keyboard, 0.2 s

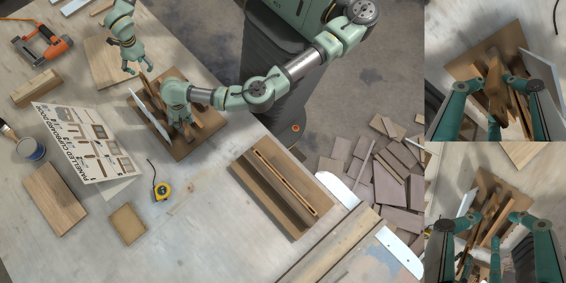R -331 908 654, 0 100 0, 77 0 64, 56, tips 0 -36 147, 31 18 147, -31 18 147. L -163 1002 454, 0 100 0, -77 0 -64, 14, tips 0 22 147, 9 -8 143, -7 -8 143. Base. Camera 1157, -4 94 34, 100 4 0

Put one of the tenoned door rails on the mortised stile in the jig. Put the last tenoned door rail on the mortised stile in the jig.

R> a1 f17 s2 L> x14
